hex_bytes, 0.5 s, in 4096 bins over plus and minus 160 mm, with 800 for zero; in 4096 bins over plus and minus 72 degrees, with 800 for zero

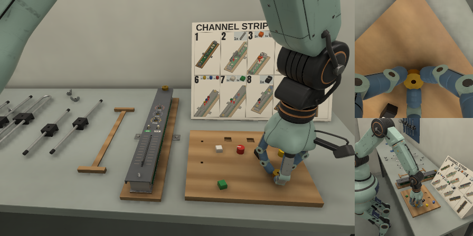R 202 386 347, 0 100 0, -97 0 -25, 17, tips 0 -17 146, 14 8 146, -14 8 147. Base. Camera 404, -3 56 83, 100 5 0

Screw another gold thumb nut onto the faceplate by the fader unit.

7FE800769800800800FBF800800800800800800800800800800800800
